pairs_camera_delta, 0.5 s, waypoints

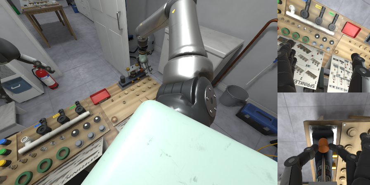R 27 -203 860, 0 62 79, 66 60 -46, 21, tips 0 -21 145, 23 86 141, 0 18 147, -23 86 141. L -388 -39 356, 0 62 79, 54 -66 52, 126, tips 0 76 145, 23 -74 147, 0 -74 147, -23 -74 147. Camera 620, 0 -62 -79

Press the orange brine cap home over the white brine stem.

R: position x=+0 y=+2 z=+2 grip=-15 thumb thumb_x=+0 thumb_y=+4 thumb_z=-1 index index_x=+0 index_y=-1 index_z=+0 middle middle_x=+0 middle_y=-7 middle_z=-2 ring ring_x=+0 ring_y=-1 ring_z=+0 | L: position x=+0 y=+0 z=+0
